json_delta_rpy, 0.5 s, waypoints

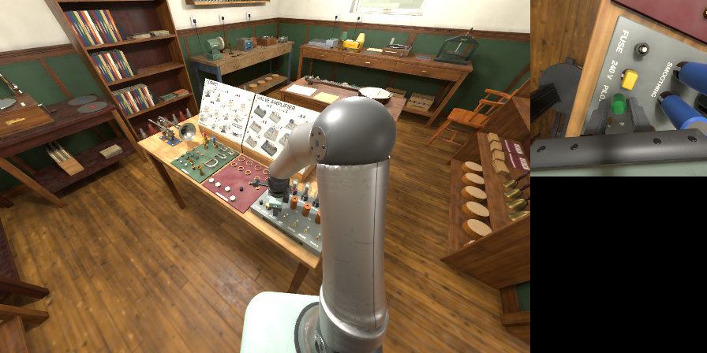R 437 142 85, 1 -1 -100, 99 -12 1, 30. Head 5 46. Camera 13 156 718, 70 6 -72, 8 -100 0

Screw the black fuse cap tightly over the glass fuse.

{"arm": {"position": {"x": 5.8, "y": 9.2, "z": 25.4}, "rotation": {"roll": 0.0, "pitch": 0.0, "yaw": 2.8}}, "head": {"pan": -0.1, "tilt": 0.0}}
